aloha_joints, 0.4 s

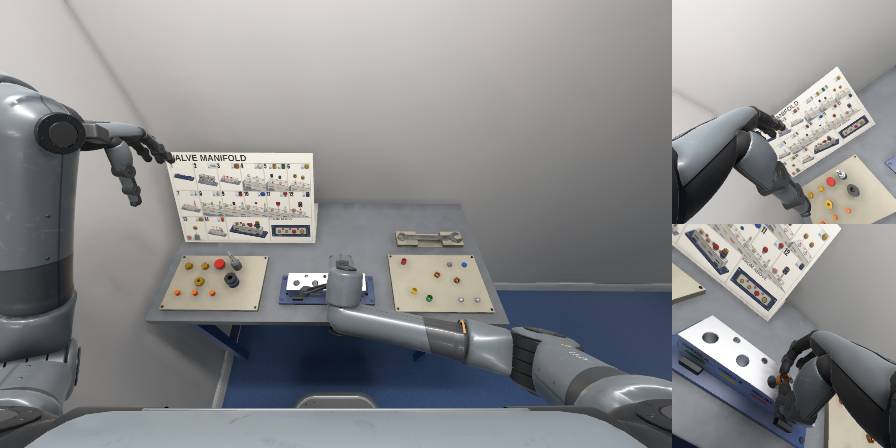R joints 23 29 -73 103 -7 -75 83, 451 -1 74, 0 -1 -100, 100 0 0, 4, tips 16 31 107, 25 58 109, 6 45 64, -14 42 56. L joints 16 43 15 132 46 -109 22, 491 356 436, 0 0 -100, -100 0 0, 96, tips 17 13 122, 29 -106 123, 6 -107 125, -18 -107 121. Torso joints 867. Base. Head 0 52. Camera 125 1 751, 62 0 -78, 0 -100 0
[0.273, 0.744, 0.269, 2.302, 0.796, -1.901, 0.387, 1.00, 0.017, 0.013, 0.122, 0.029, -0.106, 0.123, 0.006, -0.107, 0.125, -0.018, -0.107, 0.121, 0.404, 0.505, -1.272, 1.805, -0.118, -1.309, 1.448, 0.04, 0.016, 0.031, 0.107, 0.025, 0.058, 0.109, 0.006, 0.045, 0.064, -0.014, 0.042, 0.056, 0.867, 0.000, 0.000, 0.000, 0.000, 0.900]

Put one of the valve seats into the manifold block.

[0.273, 0.744, 0.271, 2.301, 0.797, -1.901, 0.385, 1.00, 0.017, 0.013, 0.122, 0.029, -0.106, 0.123, 0.006, -0.107, 0.125, -0.018, -0.107, 0.121, 0.400, 0.489, -1.281, 1.775, -0.131, -1.292, 1.459, 0.00, 0.020, 0.040, 0.104, 0.024, 0.048, 0.104, 0.006, 0.045, 0.064, -0.013, 0.042, 0.057, 0.867, 0.000, 0.000, 0.000, 0.002, 0.900]
